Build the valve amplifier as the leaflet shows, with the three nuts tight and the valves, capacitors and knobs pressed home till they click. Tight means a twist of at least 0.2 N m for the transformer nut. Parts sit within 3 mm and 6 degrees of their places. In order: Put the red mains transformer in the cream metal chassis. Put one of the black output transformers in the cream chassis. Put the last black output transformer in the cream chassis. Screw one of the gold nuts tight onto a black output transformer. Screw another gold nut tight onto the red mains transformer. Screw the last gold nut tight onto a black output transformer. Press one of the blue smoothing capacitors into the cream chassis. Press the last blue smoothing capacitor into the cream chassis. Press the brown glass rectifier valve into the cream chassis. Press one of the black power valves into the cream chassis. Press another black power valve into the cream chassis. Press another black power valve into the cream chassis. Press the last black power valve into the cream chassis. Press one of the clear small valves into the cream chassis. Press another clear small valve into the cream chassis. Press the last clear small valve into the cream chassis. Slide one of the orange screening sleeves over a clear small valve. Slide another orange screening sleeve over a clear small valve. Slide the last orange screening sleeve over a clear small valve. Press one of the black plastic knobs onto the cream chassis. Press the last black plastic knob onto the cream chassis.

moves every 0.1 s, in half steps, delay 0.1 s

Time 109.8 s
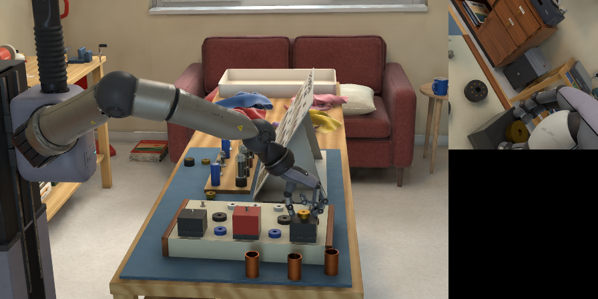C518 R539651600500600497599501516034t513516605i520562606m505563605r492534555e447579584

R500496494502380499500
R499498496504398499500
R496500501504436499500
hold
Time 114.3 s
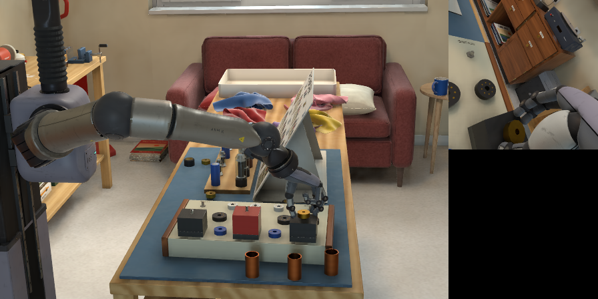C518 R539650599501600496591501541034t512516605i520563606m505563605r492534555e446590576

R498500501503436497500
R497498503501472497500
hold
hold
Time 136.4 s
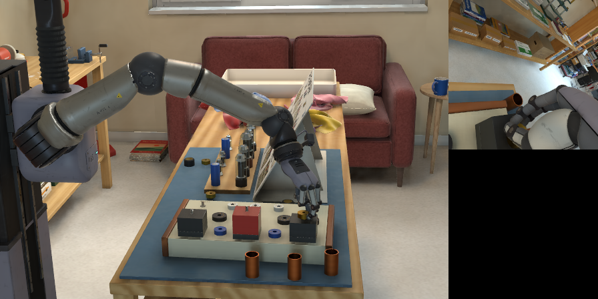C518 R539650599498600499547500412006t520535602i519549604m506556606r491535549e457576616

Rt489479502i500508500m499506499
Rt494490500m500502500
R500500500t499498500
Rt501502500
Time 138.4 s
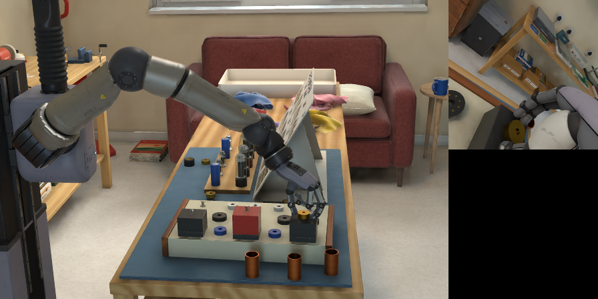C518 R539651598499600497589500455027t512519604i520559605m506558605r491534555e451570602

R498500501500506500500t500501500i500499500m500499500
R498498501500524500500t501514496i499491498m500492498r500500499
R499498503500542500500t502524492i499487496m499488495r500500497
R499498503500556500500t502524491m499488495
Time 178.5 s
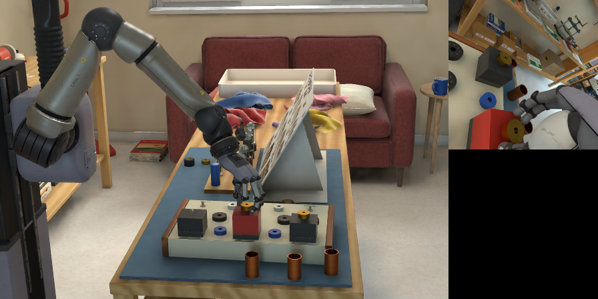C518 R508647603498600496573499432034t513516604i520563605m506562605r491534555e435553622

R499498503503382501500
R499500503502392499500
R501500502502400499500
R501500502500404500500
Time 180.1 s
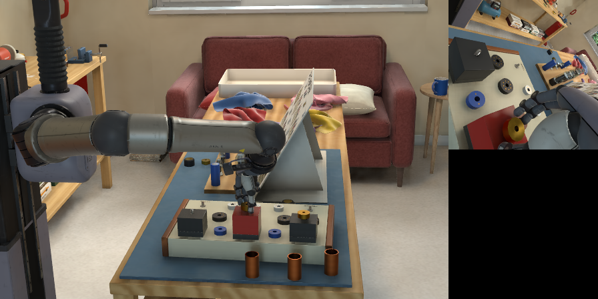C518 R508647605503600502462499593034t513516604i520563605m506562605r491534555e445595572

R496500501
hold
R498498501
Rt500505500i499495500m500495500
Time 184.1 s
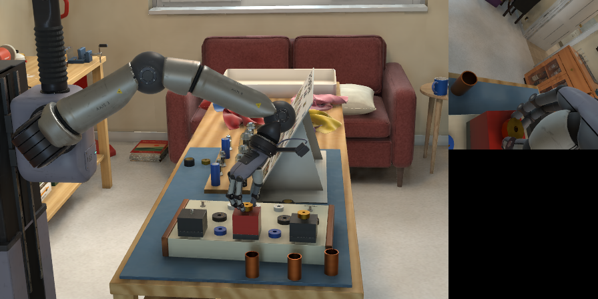C518 R507647605497600501416499445019t512523604i520555605m505554605r491536547e458577623

Rt503509498i499495499m500497499
R497498499500498500500t501502500i500499500m500499500
R497498499500484500500t500499500i500501500m500501500
R500498500500446500500t500498500i500502500m500503500
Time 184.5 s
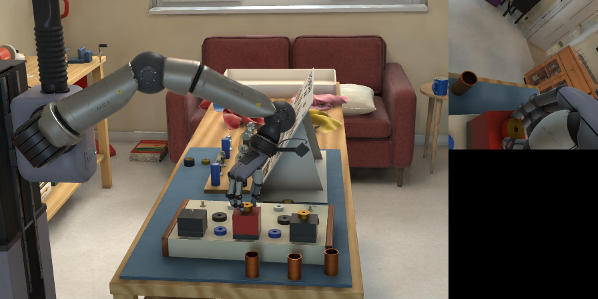C518 R507647605497600501417499445020t512522605i520555606m505554605r491536547e458577623

R500498500500408500500t500497500i500504500m500504500
R499496503500382500500t500495500i500506500m500506500r500500501e447428524
R497496503500374500500m500506500r500499504
R497496503499372503500t501497500r500499504
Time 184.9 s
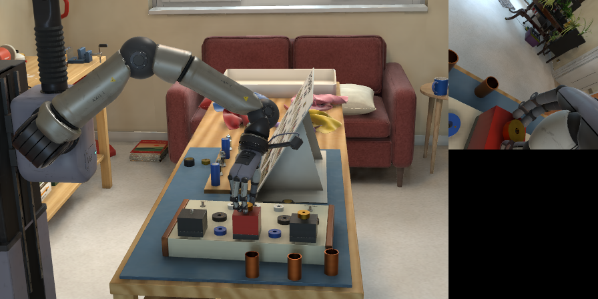C518 R507647604497600500456499410030t512518605i520561606m505560605r491536547e453569626

R497498503499372503500t501499500r500499505e435436490
R499498503500372500500r500499504
R499498503500372500500m501500500r500499504
R499500503500372500500e445458455
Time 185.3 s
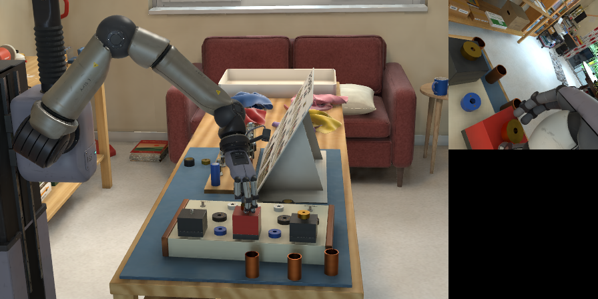C518 R507647603497600497531498405034t512516605i520562606m505563605r491534553e442558625

R497500503501372502500
R497500503501372502500
R499500503503376501500
R499500503502388499500
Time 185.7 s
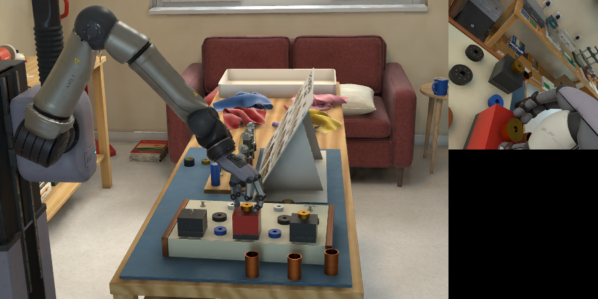C518 R508647603499600495589499454034t512516605i520562606m506563605r491534555e433552616

R501500502502400499500
R500498500500406500500
R500498500500406500500
R499498498500406500500e470658322
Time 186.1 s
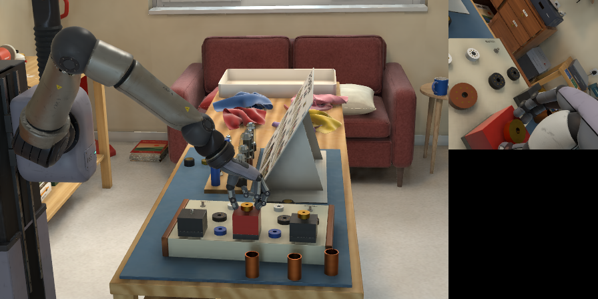C518 R508648604501600496599500513034t512516605i520562606m506563605r491534555e427558587

R499498498500402500500
R499498498500396500500
R499498498500388500500
R500498500500380500500
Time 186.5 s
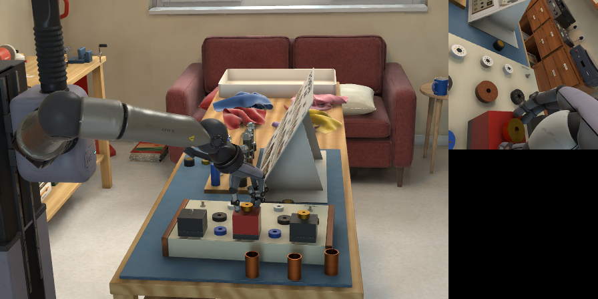C518 R509648604502600497575501566034t512516605i520562606m506563605r491534555e424582563

R500496500502374499500
R499496504502370499500
R499498504502370499500
R497498505500370500500
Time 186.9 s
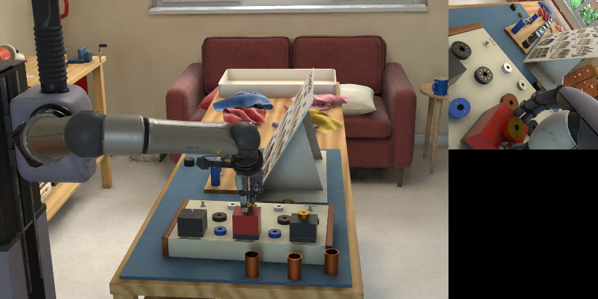C518 R509647604503600499511500599034t512516605i520562606m506563605r491534555e434592564

R497498505501390502500
R497498505501430502500
hold
hold
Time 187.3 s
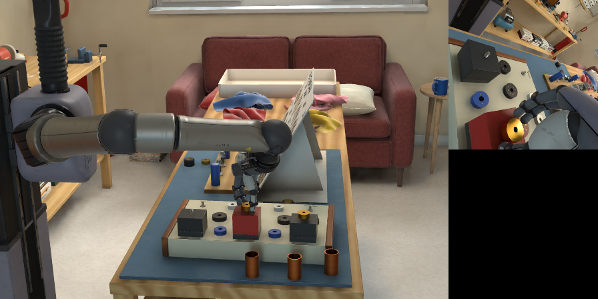C518 R508647605502600502454499589034t512516605i520562606m506563605r491534555e448595575

hold
hold
Rt500505500i500493500m500495500
R498500501
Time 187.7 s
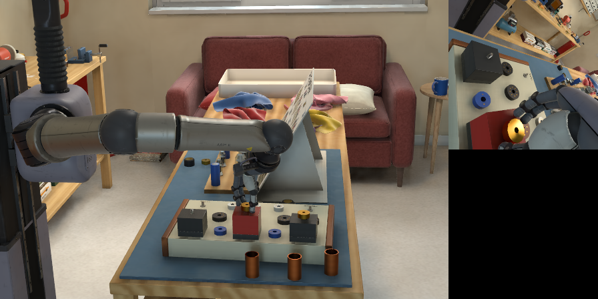C518 R508647605502600502453499588034t513516605i520562606m506563605r491534555e449595576

R498500501499502498500t500505500i500493500m500495500
R498500501499510498500t500505500m500495500
R498498501499546498500m500495500e469500464
R498498501500586500500t501507498i499494498m499497499
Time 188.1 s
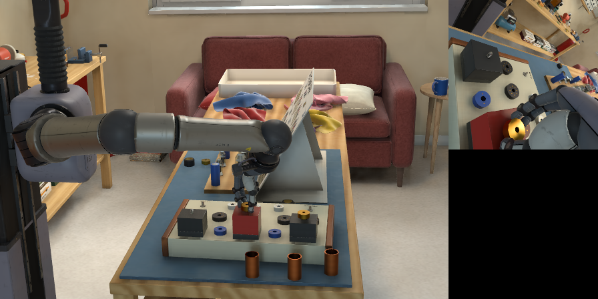C518 R508647605503600502456500590022t512521605i520555606m506557606r491534555e448595575

R498498501500614500500t502519493i498488496m499492496r500500498
R498498501501626497500t503527489i498484494m499487494
R501498502501628497500t503523491m500488495r500500498
R501498502501628497500t503523491i497484494m500487494r500500498e418468462
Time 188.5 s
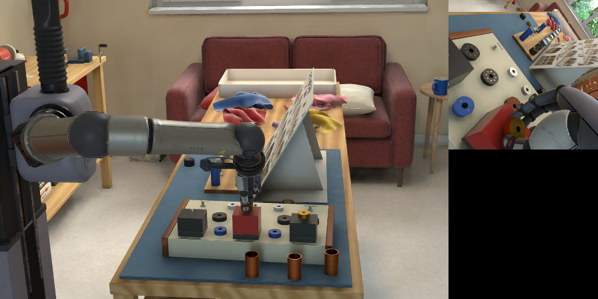C518 R508648605503600499520501598017t513525604i521554605m505556605r491534553e436593565

R501498502501622497500t503522492i497485495m499487495r500500498
R501498502501614497500t502520493i497486496m499488496r500500498
R501498502501606497500t502518494i497487496m499489496r500500498
R503498501501598497500t502516495i497489497m500492497r500500498e496368583
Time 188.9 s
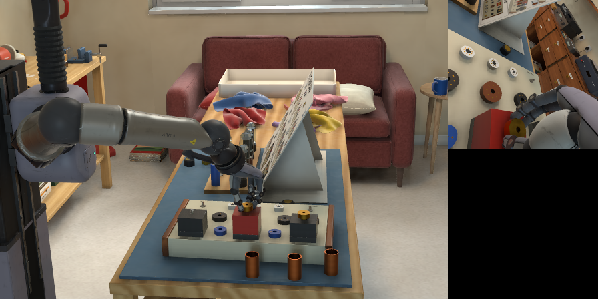C518 R508648604502600497579500561017t513524604i521553606m505556605r491534551e424585561

R500498500501594497500t501512497i498492498m500494498r500501498
R499498498499592498500t501509498i499493498m500496499r500501498e530350684
R499498498500592500500t501505499i499495499m500498499r500501498
R499498498500592500500t501505499i499496499r500501499
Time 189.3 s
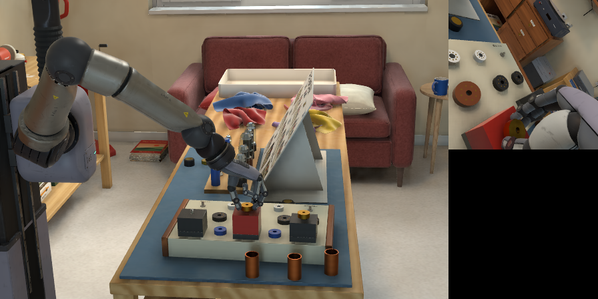C518 R508648604502600496600499510019t512523604i520553606m506556605r491535549e426561581

R499498498501602497500
R499498498499616498500t501506499i499494498m500496499e533488643
R499498498499626498500t501509497i499493497m500495498
R497498499499628498500t501512497i499492497e541522566
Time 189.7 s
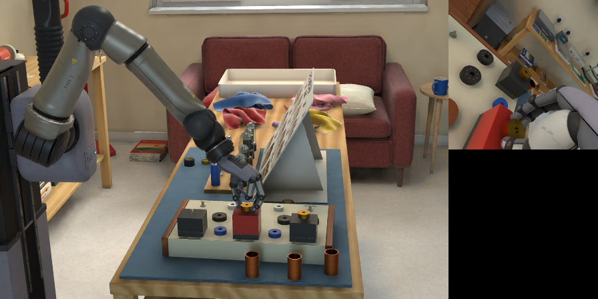C518 R508647603499600496586498450020t513522605i520553606m506555605r491536548e432551614

R498498501499628498500t501513496r500500499
R496498501499628498500t501518495i498491498m499494498
R496498501502628499500t501521493i498490497m499493497e559552531
R496498501502628499500t502522493m499492497
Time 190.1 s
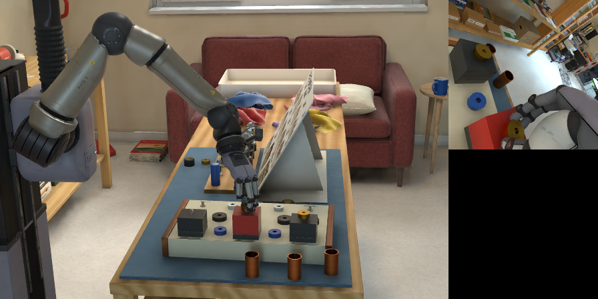C518 R507647603498600497527498404019t513522604i520552606m505554605r491536547e440556625

R496500501502628499500t502519494e565566504
R496500501500628500500t503517495i498491497m500493498
R496500501500628500500t503516495i498492497m500494498
R494498502500622500500t503514496
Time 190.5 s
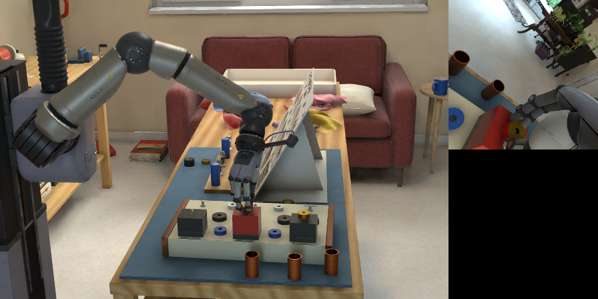C518 R507648604498600500452499412018t511523604i521552605m505555605r491536547e450567627

R495498504500588500500t504513497i498493498m500495498
Ri498494498
hold
Rt506512497
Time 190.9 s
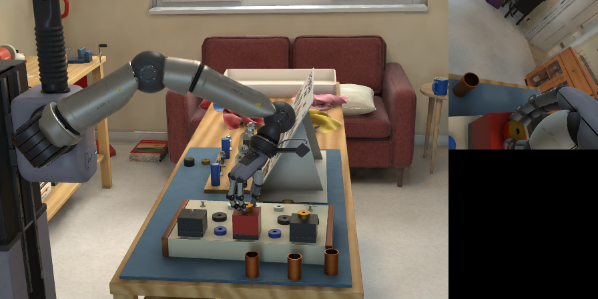C518 R507648604498600501417499445019t510522604i520552605m506556605r491536547e457576624

Rt507512497
Rt506510498i499495499m499495499
R497498505t502504500i500498500m500498500
R498498507500494500500t499499500i500501500m500501500
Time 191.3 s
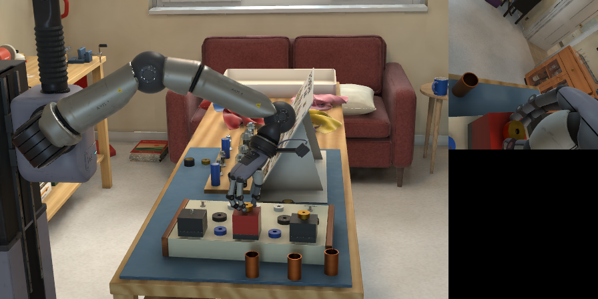C518 R507648604498600501416499445019t511522604i521552606m505556605r491536547e458577624

R498500507500460500500t499498500i499502500m500502500
R499500504500418500500t499497499i499503499m500503499
R499498504500386500500t500496500i499503500m500504500
R499496504499372503500t501495500i500509499m500505500r500499503e440426522
